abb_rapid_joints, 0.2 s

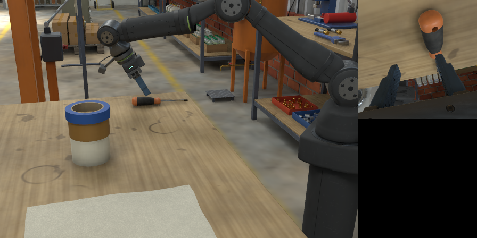R joints 69 62 39 -11 106 155, 208 -619 70, -33 34 -88, -71 -71 -1, 56. Camera 1372 234 515, -79 -49 -36, -52 85 0
MoveAbsJ [69.4,61.6,38.6,-11.4,105.9,155.1], vmax, fine, tool0;
g_MoveTo 55.7;

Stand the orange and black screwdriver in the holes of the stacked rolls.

MoveAbsJ [70.5,67.4,28.2,-12.4,110.1,152.5], vmax, fine, tool0;
